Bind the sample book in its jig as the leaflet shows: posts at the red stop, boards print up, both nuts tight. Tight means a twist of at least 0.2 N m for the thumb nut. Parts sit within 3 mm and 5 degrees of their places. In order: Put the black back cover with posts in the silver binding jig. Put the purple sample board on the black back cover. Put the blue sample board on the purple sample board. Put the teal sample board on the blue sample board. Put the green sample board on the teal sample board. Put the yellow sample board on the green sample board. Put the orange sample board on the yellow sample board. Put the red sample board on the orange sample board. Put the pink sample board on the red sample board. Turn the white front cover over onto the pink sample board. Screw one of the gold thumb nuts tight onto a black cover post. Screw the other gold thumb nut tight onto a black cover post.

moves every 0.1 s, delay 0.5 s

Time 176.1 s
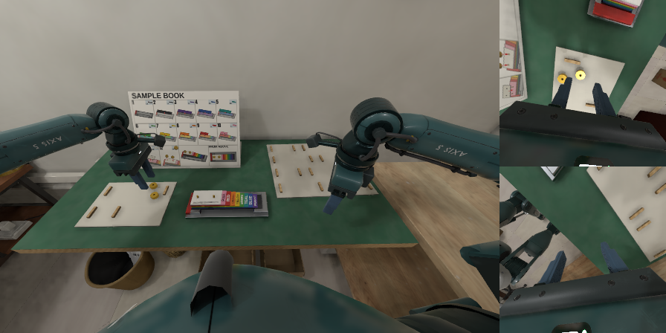C544 R553589311500600500546500589066e622547285 L420602337500600500501500400040e383542272

L500507500
L501505500
L501504500
hold
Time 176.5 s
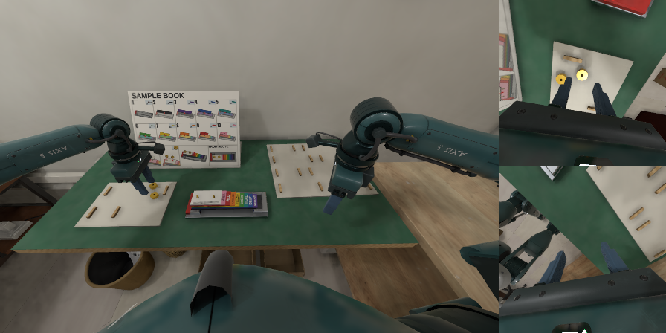C544 R553589311500600500546500589066e622547285 L418608338500600500501500400040e383545272

hold
hold
L500502500500502500503
L500505500500503500500
